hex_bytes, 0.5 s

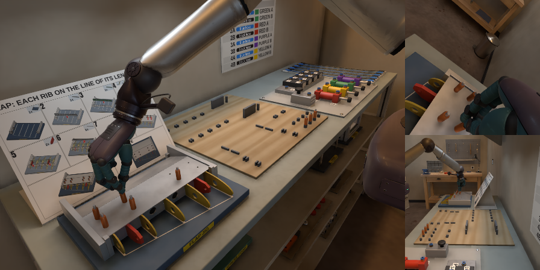R -197 341 453, 1 100 -2, -68 0 -73, 0, tips 16 47 123, 24 51 126, 6 49 124, -10 42 58, -21 41 53. Base. Camera 444, -3 46 89, 100 7 0

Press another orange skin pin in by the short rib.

7FC803817800800800FFF80982C7E87FB7DA7FA8027E27FD8018097EC80480D7EF800800800
